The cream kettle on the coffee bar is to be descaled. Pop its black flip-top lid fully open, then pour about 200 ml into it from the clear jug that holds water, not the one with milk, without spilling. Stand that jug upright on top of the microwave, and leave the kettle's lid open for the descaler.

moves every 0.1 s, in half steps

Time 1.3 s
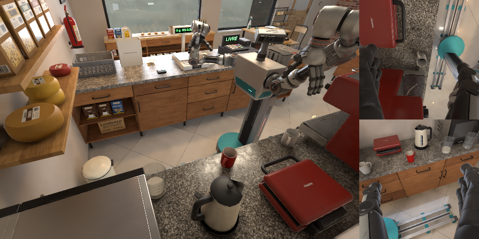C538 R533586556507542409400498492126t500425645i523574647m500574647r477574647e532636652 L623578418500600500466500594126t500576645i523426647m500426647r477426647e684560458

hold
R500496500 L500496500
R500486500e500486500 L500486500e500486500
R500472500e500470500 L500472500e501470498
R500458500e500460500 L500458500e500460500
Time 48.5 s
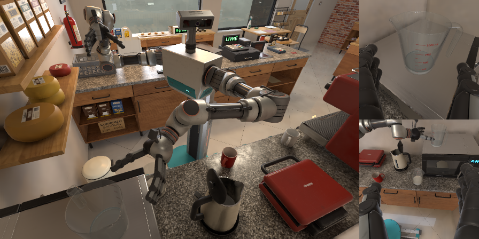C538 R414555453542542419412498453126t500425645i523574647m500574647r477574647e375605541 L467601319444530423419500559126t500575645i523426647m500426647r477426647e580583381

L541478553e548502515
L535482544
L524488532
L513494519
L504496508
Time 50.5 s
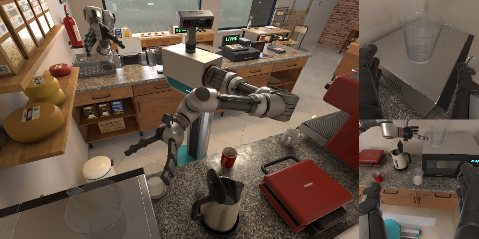C538 R414555453542542419412498453126t500425645i523574647m500574647r477574647e375605541 L474598328444531423419500559126t500575645i523426647m500426647r477426647e590584384

hold
hold
hold
hold
hold
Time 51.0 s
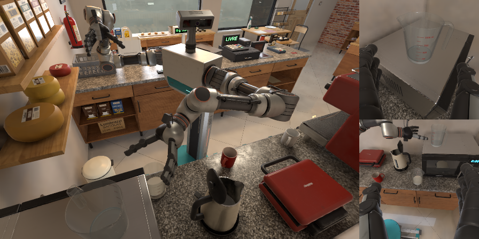C538 R414555453542542419412498453126t500425645i523574647m500574647r477574647e375605541 L474598328444531423419500559126t500575645i523426647m500426647r477426647e590584384

hold
hold
hold
hold
hold
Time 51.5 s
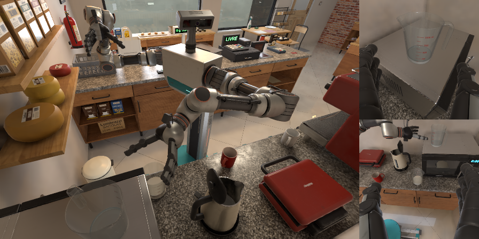C538 R414555453542542419412498453126t500425645i523574647m500574647r477574647e375605541 L474598328444531423419500559126t500575645i523426647m500426647r477426647e590584384

done
